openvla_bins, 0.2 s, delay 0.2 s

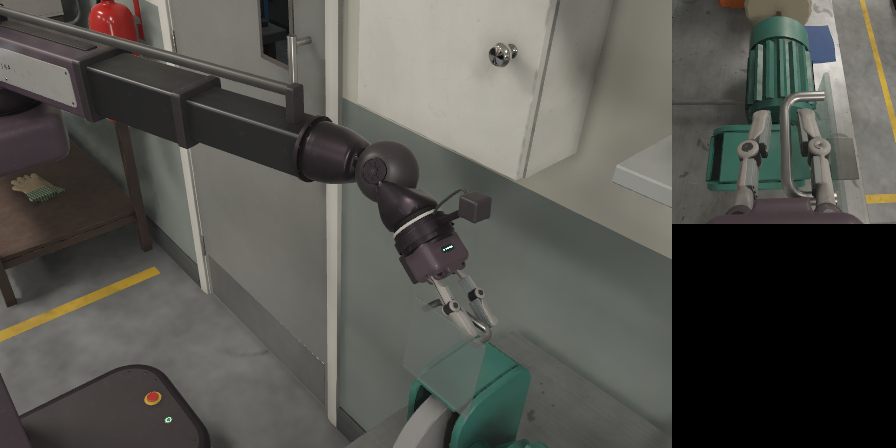R 151 106 678, 47 85 -24, -77 27 -58, 20. Camera 861, 0 -82 -57

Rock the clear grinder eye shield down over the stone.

128 128 128 128 128 128 25
